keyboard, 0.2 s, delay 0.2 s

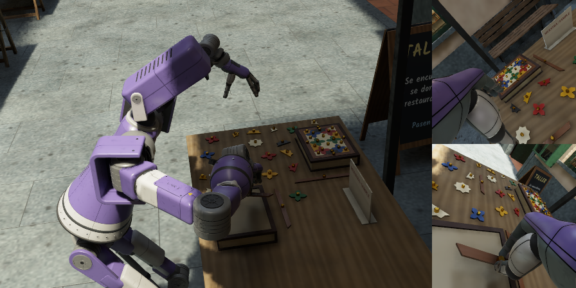R 21 1029 1410, 1 100 0, 45 0 89, 1, tips 15 34 124, 16 56 125, 6 45 63, -10 43 56. L 19 875 1814, 0 100 0, -100 0 4, 96, tips 15 12 123, 21 -106 124, 4 -106 125, -13 -107 122. Base. Camera 1135, -4 51 86, 100 9 0

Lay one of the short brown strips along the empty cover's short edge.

R> a13 f8 w22 q5 x1
